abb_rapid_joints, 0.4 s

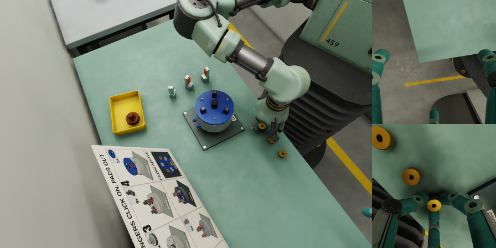R joints 100 21 -108 126 -117 87 -18, 358 -52 15, 0 0 -100, 11 -99 0, 18, tips 0 -17 147, 15 9 147, -15 9 147. L joints 121 50 -105 95 -111 120 -86, 487 305 217, 0 0 -100, 0 -100 0, 142, tips 0 82 147, 71 -41 147, -71 -41 147. Torso joints 279. Base. Camera 731 3 689, -28 -34 -90, -68 73 -6
T_ROB_R: MoveAbsJ [99.6,20.6,-107.6,126.0,-117.0,87.3,-17.5], vmax, fine, tool0;
T_ROB_R: g_MoveTo 18.2;
T_ROB_R: Set_thumb [0.0,-17.4,146.6];
T_ROB_R: Set_index [14.8,8.7,146.6];
T_ROB_R: Set_middle [-14.5,8.5,146.5];
T_ROB_L: MoveAbsJ [120.9,49.5,-104.8,95.4,-110.6,120.1,-86.3], vmax, fine, tool0;
T_ROB_L: g_MoveTo 142.1;
T_ROB_L: Set_thumb [0.0,82.0,146.6];
T_ROB_L: Set_index [71.1,-41.0,146.5];
T_ROB_L: Set_middle [-71.1,-41.0,146.5];
Set_torso [279.2];
Set_base [0.0,0.0,0.0];

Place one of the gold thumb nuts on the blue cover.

T_ROB_R: MoveAbsJ [101.0,20.8,-106.9,126.1,-115.3,87.8,-19.5], vmax, fine, tool0;
T_ROB_R: g_MoveTo 3.2;
T_ROB_R: Set_thumb [0.0,-6.6,141.6];
T_ROB_R: Set_index [0.7,0.4,138.6];
T_ROB_R: Set_middle [-0.6,0.5,138.6];
Set_base [0.1,0.0,0.0];
